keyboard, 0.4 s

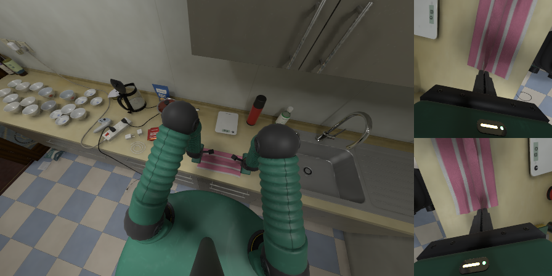R 226 835 312, 7 94 34, 19 -35 92, 2. L -43 834 375, 8 94 34, -20 34 -92, 2. Base. Camera 913, 0 86 52, 100 0 0

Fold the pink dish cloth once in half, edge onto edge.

R> a10 f21 s31 i4 e1 l1 x1 L> a9 f21 s31 i4 e1 l1 x1
